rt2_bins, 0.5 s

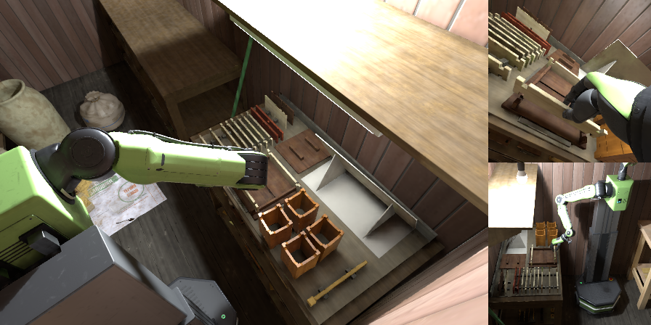R 115 -526 106, -4 -13 -99, -14 -98 14, 5, tips 15 37 125, 24 56 126, 7 57 126, -10 38 59. Base. Camera -410 -217 1054, 51 -32 -80, -62 -78 -8

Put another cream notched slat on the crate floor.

0 128 127 117 132 127 128 255 128 128 128 128 128 128 128 128 128 128 128 128 128 128 128
